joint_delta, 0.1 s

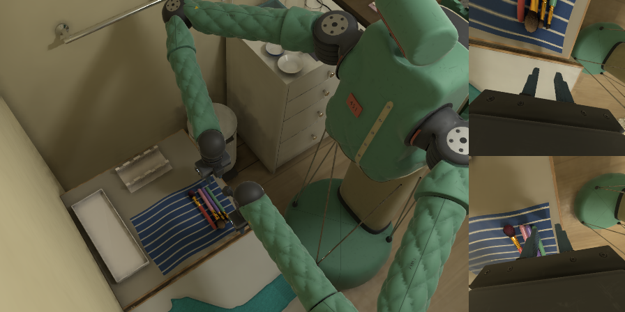R joints 75 58 -95 132 -109 82 -16, 544 -219 848, 0 0 -100, -100 -1 0, 32. L joints 77 33 -93 124 75 -87 3, 557 2 879, 0 0 -100, -100 -1 0, 31. Torso joints 678. Base. Camera 907 456 2224, -29 -44 -85, -84 55 0

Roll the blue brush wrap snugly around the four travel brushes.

R495501498497494495497497 L491469497486491498518496 B500500500
